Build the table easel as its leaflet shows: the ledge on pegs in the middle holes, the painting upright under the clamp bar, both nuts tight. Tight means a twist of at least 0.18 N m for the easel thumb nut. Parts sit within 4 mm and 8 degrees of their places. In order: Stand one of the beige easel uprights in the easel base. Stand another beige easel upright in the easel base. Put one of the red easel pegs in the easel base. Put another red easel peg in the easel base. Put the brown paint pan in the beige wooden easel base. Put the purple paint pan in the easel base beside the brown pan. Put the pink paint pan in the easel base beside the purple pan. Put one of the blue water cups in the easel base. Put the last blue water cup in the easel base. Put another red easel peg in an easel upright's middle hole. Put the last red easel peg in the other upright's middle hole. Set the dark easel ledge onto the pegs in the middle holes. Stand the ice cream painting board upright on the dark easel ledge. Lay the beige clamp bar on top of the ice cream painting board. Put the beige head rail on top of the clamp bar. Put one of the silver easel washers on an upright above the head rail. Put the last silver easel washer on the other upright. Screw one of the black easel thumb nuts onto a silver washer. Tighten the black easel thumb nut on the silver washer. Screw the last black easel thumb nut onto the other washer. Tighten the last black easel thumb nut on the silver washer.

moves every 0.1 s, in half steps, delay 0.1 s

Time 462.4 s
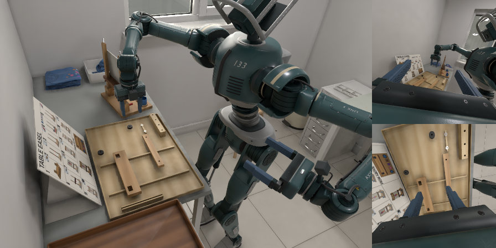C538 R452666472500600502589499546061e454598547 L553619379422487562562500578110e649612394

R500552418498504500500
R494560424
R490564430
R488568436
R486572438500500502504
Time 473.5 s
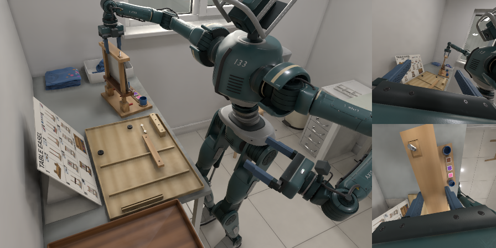C538 R415641573500600501579499561051e483607602 L553619379423487562562500578110e649611394

R500510500
R500512498
R500510498
R500506498
R500502500
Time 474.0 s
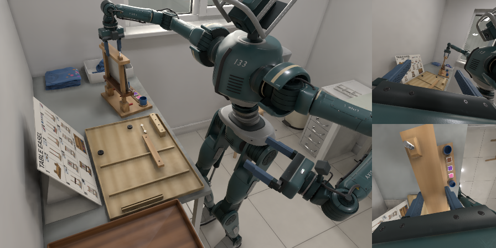C538 R415644573500600501579499561051e483607603 L553619379423487562562500578110e649611394

hold
R500502500
hold
R500502500
R502502500
R502504500
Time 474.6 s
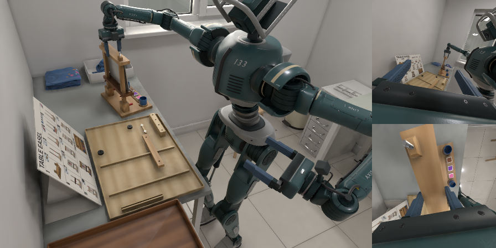C538 R415645573500600501579499561051e483608603 L553619379423487562562500578110e649611394

hold
R500502502
hold
R500504502
hold
R500500500
hold
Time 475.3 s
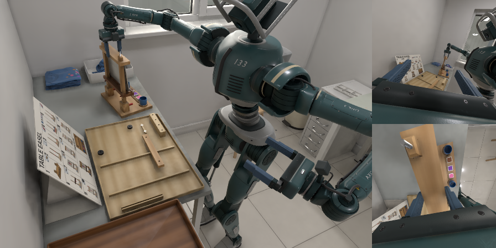C538 R415645573500600501579499561051e483608603 L553619379423487562562500578110e649611394

hold
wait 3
R500500500500500500515
R500500500500500500511
hold
hold
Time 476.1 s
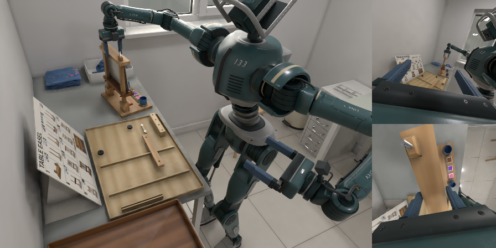C538 R415645573500600501579499561062e483608603 L553619379423487562562500578110e649611394

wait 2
R500498500 L500498500
R500488500e500488500 L500488500e500488500
R500472500e500472500 L500472500e500470500
R500458500e500460500 L500460500e500460500
R500458500e500458500 L500458500e500458500
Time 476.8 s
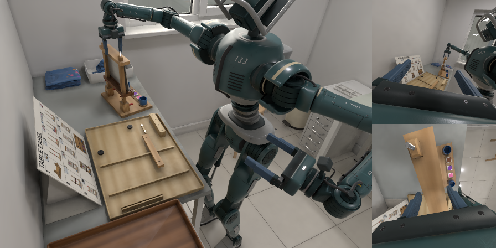C538 R415640573500600501579499561062e483603603 L553614379423487562562500578110e649606394

R500466500e500462500 L500466500e500462500
R500482500 L500480500
hold
L500500500
hold
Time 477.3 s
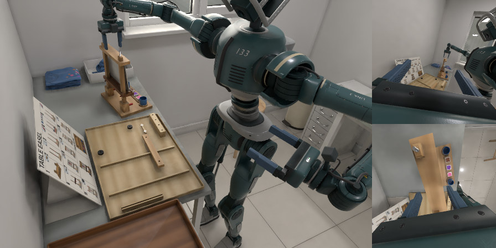C538 R415636573500600501579499561062e483598603 L553609379423487562562500578110e649601394

hold
R516484504500500500497
R534468504500500500491
R554460490
R564464470500502500496
R562478446
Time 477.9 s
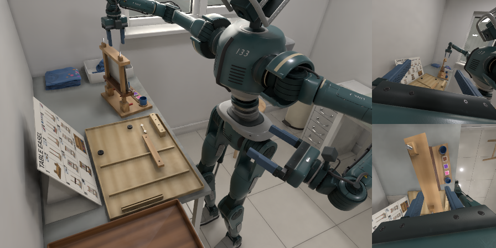C538 R422630573500600501579500561053e487600605 L553609379423487562562500578110e649601394

R556494428498504498496
R550504418
R548506414498504498496
R548506414498504498500
R548508414496504498496
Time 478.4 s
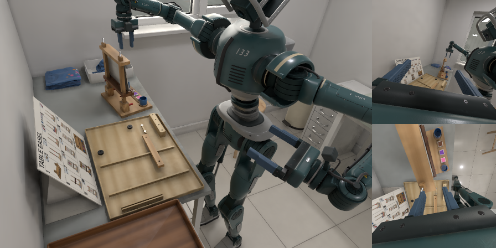C538 R438628553500600500581500558041e486599605 L553609379423487562562500578110e649601394

R548512414496504498500
R548518414498504498500
R544530416498506498500e472476476
R538542420496506498500
R532552424496506498500
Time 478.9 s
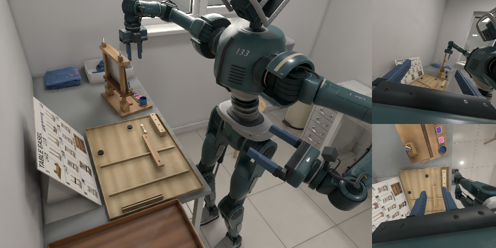C538 R450633531501600499584500554037e479594599 L553609379423487562562500578110e649600394

R528560426496506498503
R526564428496506498500
R528566430496506498500e462490456
R526566430496506498496
R524562430496506500500
